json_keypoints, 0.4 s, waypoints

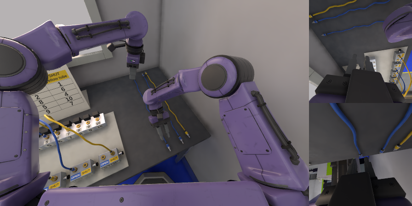R 341 -62 908, -65 -27 -71, 38 -92 0, 24. L 573 89 1120, 0 19 -98, -100 1 0, 24. Base. Camera 124 -2 1486, 60 -2 -80, -3 -100 0
{"right": {"points": [418.9, -28.9, 993.0, 332.0, -41.1, 908.2, 349.1, -82.2, 908.3]}, "left": {"points": [572.7, 66.4, 1237.8, 550.9, 88.9, 1119.9, 595.4, 88.3, 1119.9]}, "base": [0.0, 0.0, 0.000]}

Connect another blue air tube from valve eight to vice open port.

{"right": {"points": [380.8, -44.2, 960.4, 293.9, -56.5, 875.6, 311.0, -97.5, 875.7]}, "left": {"points": [572.7, 66.7, 1238.8, 551.0, 89.0, 1120.8, 595.4, 88.4, 1120.8]}}
